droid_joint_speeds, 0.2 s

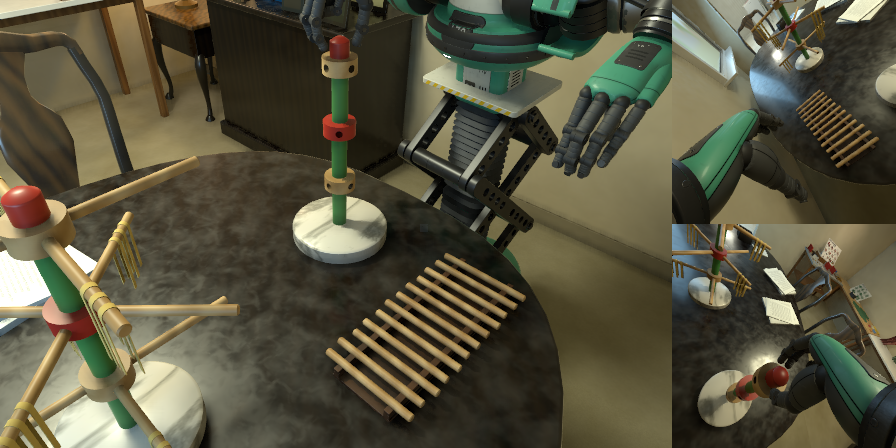R joints 132 1 -98 74 87 -97 95, 524 73 388, 1 -1 -100, 90 -44 1, 40, tips 15 19 124, 24 74 125, 7 74 125, -10 40 66, -22 39 60. L joints 64 113 -43 118 100 -61 13, 411 444 317, 0 0 -100, -100 0 0, 96, tips 15 12 123, 21 -106 124, 4 -106 125, -13 -107 122, -28 -104 102. Torso joints 230. Base. Camera 1019 674 627, -50 -61 -61, -78 63 0

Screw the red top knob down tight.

[-0.09, 0.60, 0.17, 0.69, -0.17, 0.78, -1.09, 0.67, 0.004, 0.041, -0.005, -0.005, -0.020, -0.005, -0.005, -0.020, -0.005, 0.000, 0.000, -0.005, 0.005, 0.003, -0.006, 0.00, 0.00, 0.02, 0.01, -0.01, -0.02, 0.02, 0.00, 0.000, 0.000, 0.000, 0.000, 0.000, 0.000, 0.000, 0.000, 0.000, 0.000, 0.000, 0.000, 0.000, 0.000, 0.000, -0.002, 0.000, 0.000, 0.00]
